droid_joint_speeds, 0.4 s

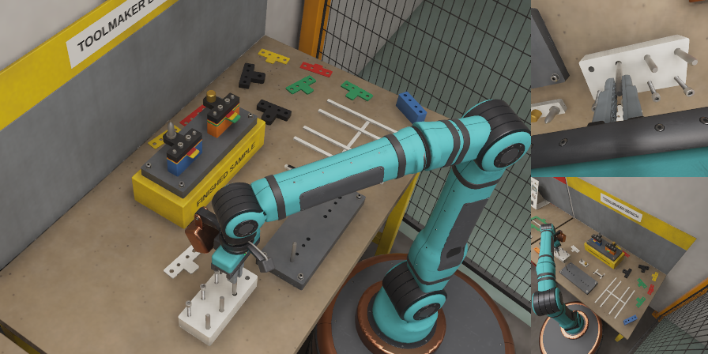R joints -44 -7 106 0 81 52, 439 366 119, 0 0 -100, 14 99 0, 9. Camera 147 1043 1292, 22 -62 -76, -91 -41 7

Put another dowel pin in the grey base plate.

[0.06, -0.13, -0.13, 0.00, 0.25, -0.06, 1.00]
